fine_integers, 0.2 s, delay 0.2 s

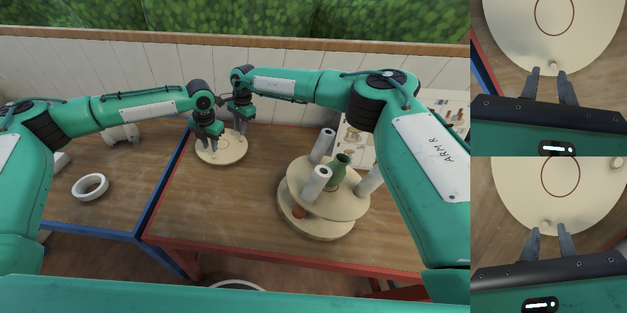R 707 27 899, -5 4 -100, 72 69 -1, 28. L 600 131 898, 6 -3 -100, -41 -91 1, 28. Base. Camera 136 17 1346, 68 3 -73, 6 -100 1
70670,2678,89864,-12085,-28332,-231,2775,59996,13059,89843,30490,-6553,1070,2844,0,0,0

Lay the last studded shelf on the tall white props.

70748,1868,89829,-12086,-28282,-397,2775,60034,12282,89925,30595,-6599,1034,2844,-56,-56,14
